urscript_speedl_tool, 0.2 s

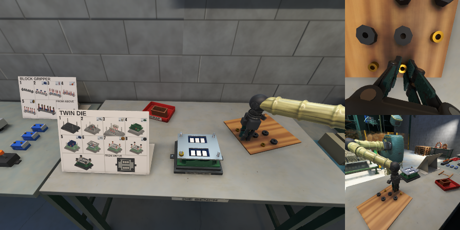R 419 630 604, 0 100 0, -4 0 -100, 17. Base. Camera 659, 0 62 79, 100 0 0

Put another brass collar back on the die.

speedl(in_tool([-0.007, 0.001, -0.091, 0.00, 0.00, 0.00]), a=5)
rq_move(230)
set_base([0.000, 0.000, 0.00])
